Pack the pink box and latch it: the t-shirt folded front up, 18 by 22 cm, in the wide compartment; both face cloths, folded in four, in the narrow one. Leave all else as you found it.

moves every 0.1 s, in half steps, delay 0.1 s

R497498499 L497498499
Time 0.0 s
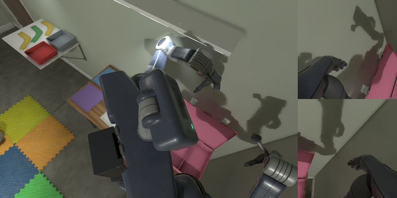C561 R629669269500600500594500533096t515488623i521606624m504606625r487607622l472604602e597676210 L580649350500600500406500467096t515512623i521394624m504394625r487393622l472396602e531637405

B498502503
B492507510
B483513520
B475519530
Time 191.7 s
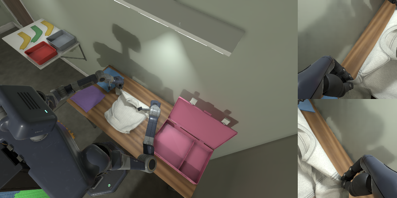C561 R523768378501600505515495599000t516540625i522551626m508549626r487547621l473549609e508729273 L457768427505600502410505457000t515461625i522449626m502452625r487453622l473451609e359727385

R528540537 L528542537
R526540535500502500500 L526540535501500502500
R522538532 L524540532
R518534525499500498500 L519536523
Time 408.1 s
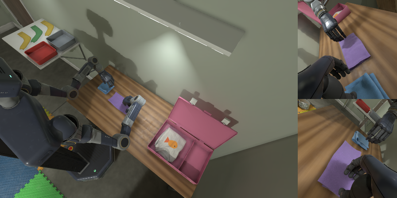C561 R472779388500600501422499563034t515522624i521571625m504571625r488571621l472573609e469730302 L424772437500600500420500560046t515484624i521422626m504423625r488422621l472421609e369735391

L476528517
L481534513
L486536509
L491538505
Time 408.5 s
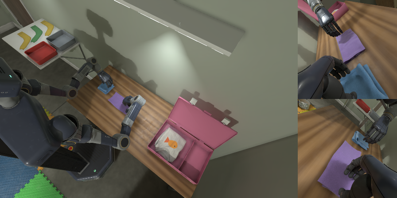C561 R472779388500600501422500563034t515522624i521571625m504571625r488571621l472573609e469730302 L420779440500600499420500560046t515484624i521422626m504423625r488422621l472421609e367736393

L494536502
L497532499
L497526499
L497518499
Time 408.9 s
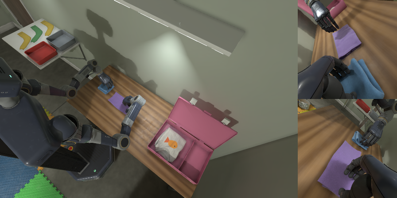C561 R472779388500600501422500563034t515522624i521571625m504571625r488571621l472573609e469730302 L419786441500600499420500560046t515484624i521423626m504423625r488422621l472421609e366737393

L497516499
hold
L496514499
Lm499499501
hold
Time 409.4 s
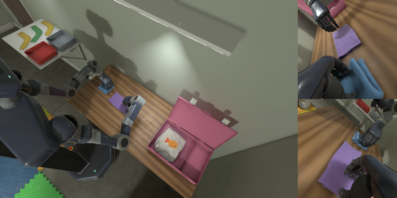C561 R472779387500600501422499563034t515522624i521571625m504571625r488571621l472573609e469730303 L419787441501600500420501560046t515484624i521423625m504423625r488423621l472421609e365736394

Lt501499501
Lr499499501
Lt500496501i500504500m500503501r500504500l500504500
Lt500495500i500505500m500504501r500505500l500505500
Lt500494500i500505500m500505501r500505500l500505500
Lt500494499i500505500m500505500r500505500l500505500
Li500506500m500505500r500505500l500505500
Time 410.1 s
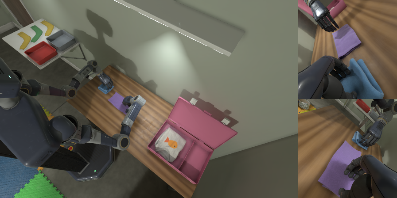C561 R472779387500600501422499563034t515522624i521571625m504571625r488571621l472573609e469730303 L420787441501600500420501560042t515483625i521426626m504426625r488426622l472425609e366736394

Lt500494500m500505500r500505500l500505500
Lt500495500i500506500m500505500r500505500l500505500
Lt500495500i500506500m500505500r500505500l500505500
Lt500493500i500506500m500505500r500505500l500505500
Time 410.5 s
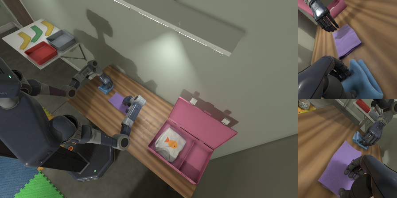C561 R472779387500600501422499563034t515522624i521571625m504571625r488571621l472573609e469730303 L420787441501600500420501560035t515480625i521430626m504431625r487432622l472431609e366736394

Li500507499m500505500r500505500l500505500
Lt500496499i500507499m500504500r500505500l500505500
Lt500498499m500504500r500506500l500505500
Li500505500m500504500r500506500l501506500
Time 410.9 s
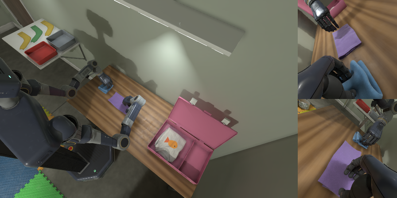C561 R472779387500600501422499563034t515522624i521571625m504571625r488571621l472573609e469730303 L420787441501600500420501560027t515478625i521436625m504436625r487437622l472437609e366736394

Li500505500m500504501r500506500l501506500
Li500505500m500504501r500506500l500506500
Li500506500m500504501r500506499l500505500
Li500506500m500505500r500507499l500505500
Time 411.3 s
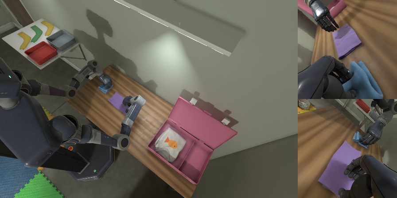C561 R472779387500600501422499563034t515522624i521571625m504571625r488571621l472573609e469730303 L420787441501600500420501560024t515480624i521440626m504441625r487443622l473444609e366736394

Li500506500m500505500r500507499l500505500
Li500501499m500505500
Li500500499m500505500r500505500
Lm500505500
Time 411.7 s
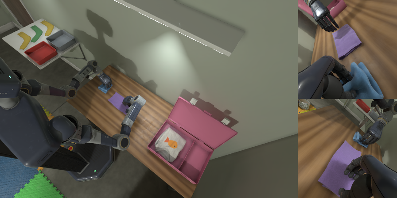C561 R472779387500600501422499563034t515522624i521571625m504571625r488571621l472573609e469730303 L420786441501600500420501560020t515480625i521444626m504446625r487450622l472450609e366736394

Lt500492499i500503499m500501499r501501500l500499500
Lt501488499i500506499m500501499
Lt501483497i500508498m500502498
L493512498t502477495i499511497m500505498
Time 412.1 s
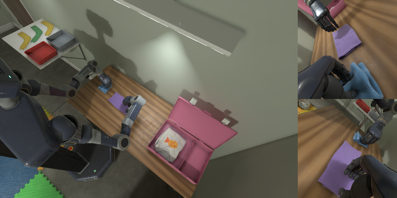C561 R472779387500600501422499563034t515522624i521571625m504571625r488571621l472573609e469730303 L420787441501600500420500560018t515479624i521445625m504447625r488451622l472450609e366736394

L493510498t502475494i499513496m500507498r500502499l500501500
L495508498t502475494
L496506499i499513495m501508497
Lt502475493i499514495m501509497
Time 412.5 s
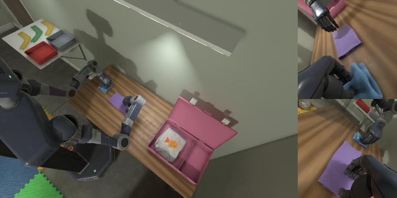C561 R472779387500600501422499563034t515522624i521571625m504571625r488571621l472573609e469730303 L420786441500600500420500560013t515475625i521447626m503447626r488451622l472450609e365737394

hold
Lt502475493
Lt502474493i499515495m501510496
hold
